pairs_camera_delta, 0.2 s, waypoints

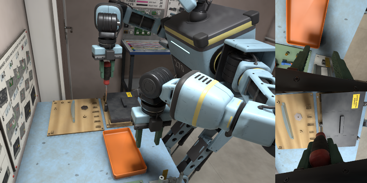R -129 -71 848, -8 89 45, 90 -13 42, 29. L 31 157 633, -9 87 48, 96 -6 28, 50. Base. Camera 1399, 9 -87 -48

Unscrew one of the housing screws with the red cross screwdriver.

R: position x=+0 y=+2 z=+3 rotation rx=+2.9 ry=-27.2 rz=-14.1 grip=-29 | L: position x=+0 y=-1 z=+1 | base forward=+1 left=-1 turn_left=+0.0
